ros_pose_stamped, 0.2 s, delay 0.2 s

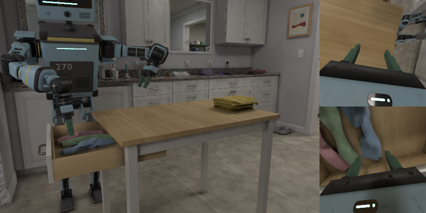R 621 -82 737, 9 8 -99, 100 0 9, 69. L 465 338 910, -1 -49 -87, -100 0 1, 70. Base. Camera 1630 -150 1017, -87 45 -18, 46 89 -1
right_pose: {position: {x: 0.6210, y: -0.0818, z: 0.7366}, orientation: {x: 0.703, y: 0.708, z: 0.060, w: 0.001}}
right_gripper: {position: 0.0690}
left_pose: {position: {x: 0.4647, y: 0.3380, z: 0.9101}, orientation: {x: 0.685, y: -0.682, z: 0.175, w: 0.184}}
left_gripper: {position: 0.0702}
base: {forward: 0.0000, left: 0.0000, turn_left: 0.000}

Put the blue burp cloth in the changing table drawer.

right_pose: {position: {x: 0.6248, y: -0.0803, z: 0.7086}, orientation: {x: 0.703, y: 0.709, z: 0.049, w: 0.008}}
right_gripper: {position: 0.0699}
left_pose: {position: {x: 0.4647, y: 0.3380, z: 0.9101}, orientation: {x: 0.686, y: -0.682, z: 0.175, w: 0.184}}
base: {forward: 0.0000, left: 0.0002, turn_left: 0.000}
